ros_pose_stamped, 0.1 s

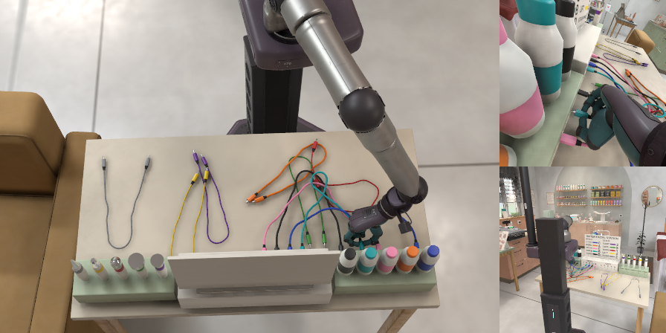R 557 90 833, 36 -9 -93, -24 -97 0, 1, tips 16 35 106, 19 56 108, 6 45 63, -10 43 55, -22 42 50. Base. Camera 1097 -319 2581, -44 8 -90, 22 98 -1
pose: {position: {x: 0.5569, y: 0.0898, z: 0.8333}, orientation: {x: 0.974, y: -0.121, z: 0.188, w: 0.024}}
gripper: {position: 0.0007}
thumb: {thumb_x: 0.0158, thumb_y: 0.0349, thumb_z: 0.1058}
index: {index_x: 0.0188, index_y: 0.0565, index_z: 0.1077}
middle: {middle_x: 0.0062, middle_y: 0.0447, middle_z: 0.0627}
ring: {ring_x: -0.0104, ring_y: 0.0431, ring_z: 0.0553}
little: {little_x: -0.0220, little_y: 0.0423, little_z: 0.0503}
base: {forward: 0.0000, left: 0.0000, turn_left: 0.000}

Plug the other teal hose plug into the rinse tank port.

pose: {position: {x: 0.5580, y: 0.0897, z: 0.8346}, orientation: {x: 0.974, y: -0.120, z: 0.188, w: 0.023}}
gripper: {position: 0.0000}
thumb: {thumb_x: 0.0206, thumb_y: 0.0558, thumb_z: 0.0929}
index: {index_x: 0.0228, index_y: 0.0369, index_z: 0.0942}
middle: {middle_x: 0.0062, middle_y: 0.0453, middle_z: 0.0622}
ring: {ring_x: -0.0108, ring_y: 0.0435, ring_z: 0.0552}
little: {little_x: -0.0224, little_y: 0.0423, little_z: 0.0498}
